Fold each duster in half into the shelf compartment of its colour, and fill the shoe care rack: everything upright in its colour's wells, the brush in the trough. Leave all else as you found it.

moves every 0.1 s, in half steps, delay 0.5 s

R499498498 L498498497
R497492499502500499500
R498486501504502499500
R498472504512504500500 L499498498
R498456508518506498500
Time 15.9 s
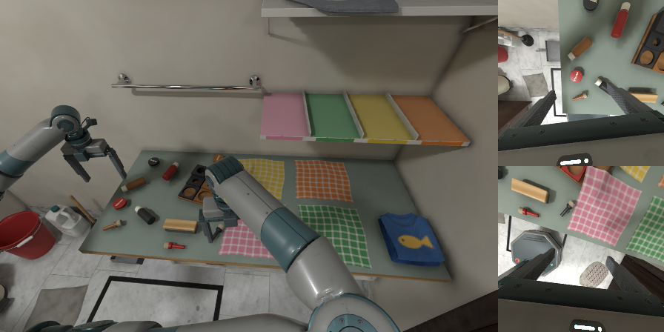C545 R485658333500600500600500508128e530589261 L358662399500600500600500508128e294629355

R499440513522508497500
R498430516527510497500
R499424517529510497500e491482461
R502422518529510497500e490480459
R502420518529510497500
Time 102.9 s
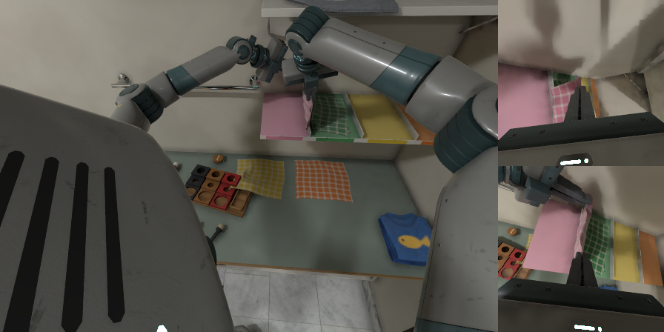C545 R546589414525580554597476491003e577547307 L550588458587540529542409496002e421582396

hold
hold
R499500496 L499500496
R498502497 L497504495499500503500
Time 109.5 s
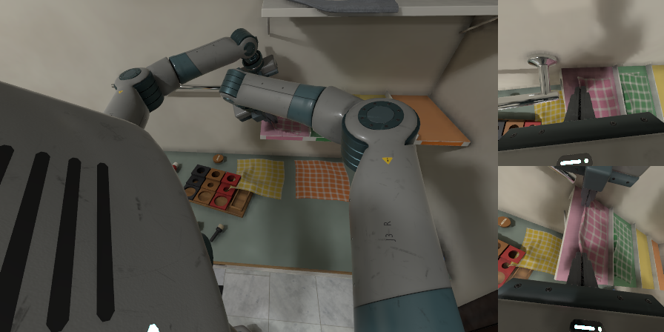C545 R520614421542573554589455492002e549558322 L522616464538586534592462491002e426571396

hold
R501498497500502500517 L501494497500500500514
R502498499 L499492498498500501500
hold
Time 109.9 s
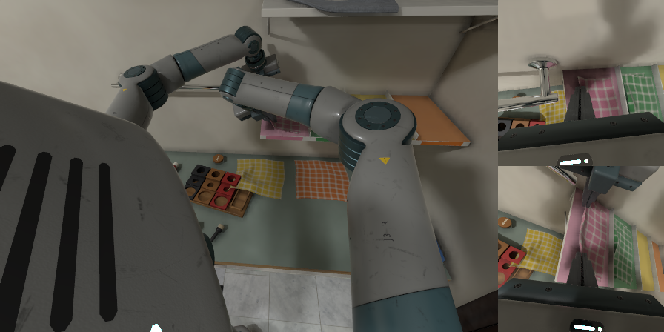C545 R519614421542573554589455493002e548558322 L522615465535587535593465491002e427570395

L501494497
R502498496
R501496494 L501494494
R497488492 L499488491501500497500
R492480488 L496480486499500496500
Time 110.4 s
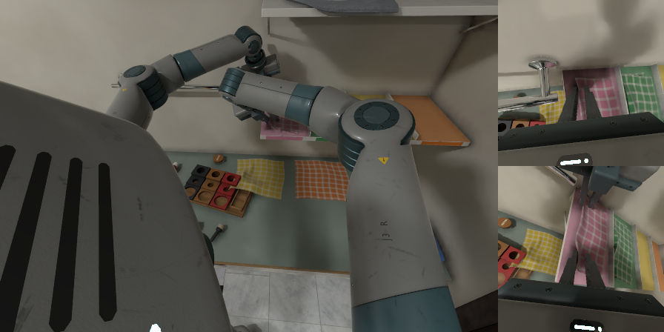C545 R519614422542573554589455492019e548558322 L522615465535587534594466491016e428569395

R489470483 L492472481499500491500
R486464478499500503500 L490466473498500487500
R486462476501500504500 L488462467498500479500
R486462471502500506500 L488462460498500475500
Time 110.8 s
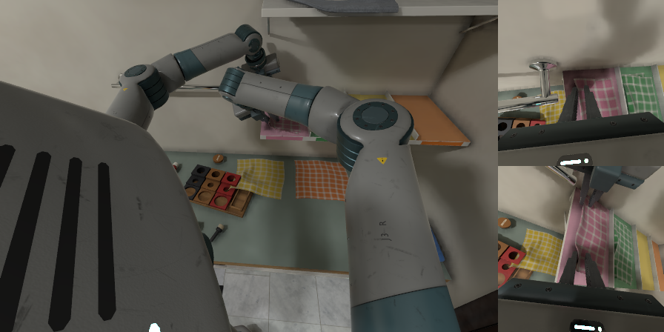C545 R519614422542573554589455492019e548558322 L522614465535587534594466491016e428569395

R489464462501500509500e518474488 L488466453497500471500e426514493
R492466455502500511500 L491470446497502471500
R498470449500500512500 L495474441497502473500
R498476446500500512500 L499478443496502476500
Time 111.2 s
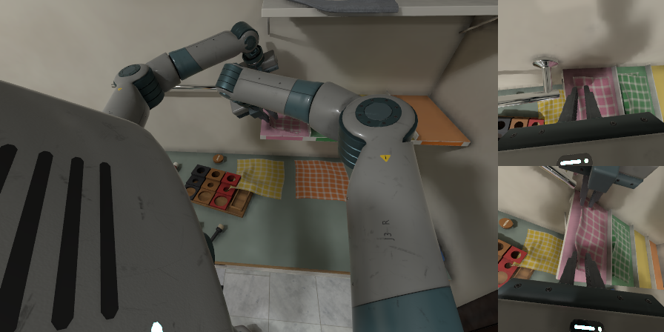C545 R517610419542574554589455492019e548555321 L521610462540585534591460492016e421569395

R501484461 L501486461498500482500
hold
hold
L499498496
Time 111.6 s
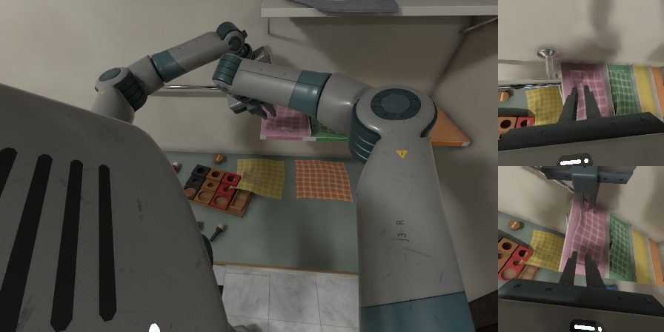C545 R515604413538575554591460492019e554550318 L519605455554578533584446492016e408571394

hold
hold
R500498486501500502504 L501496487501500502504
R501498476 L501496480
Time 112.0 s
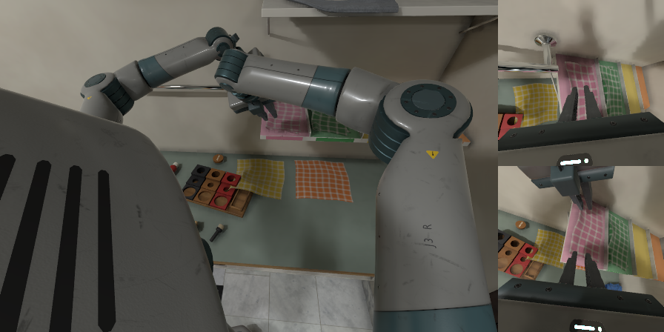C545 R515601408535576555593464492019e558549316 L519603449561573532578438493016e403573393

R500498457502500503500 L503496465503498501500
R500498442503500505503 L503496450504496499504
R500500428504500507500 L503496436506496498500
R501500418504500509504 L502496427507496500504
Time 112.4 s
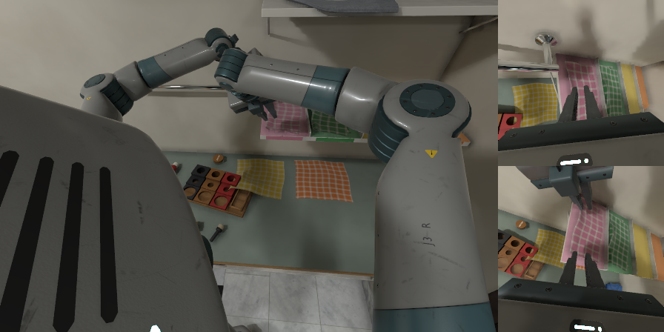C545 R515602408535576554593464492019e558549316 L519603449561573532578438493016e402573392

R502500412504500509500e553494475 L502498422507496500500
R503500410504498509503 L502498422507496500504
R501500411503498508500 L502500422506494498500e491494497
R499500412503500508503 L502498422504494499504
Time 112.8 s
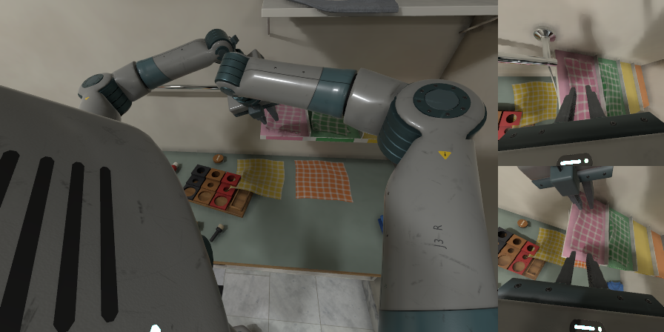C545 R515602401533576556594466491026e564548314 L519603443560572534578438493024e400573392

R499500412503500508500 L500498421504494499500
R501500411503500508504 L500498421506496501504
R505502413503498508500 L504500423507496500500
R509506415504500509507 L510502424507496503508
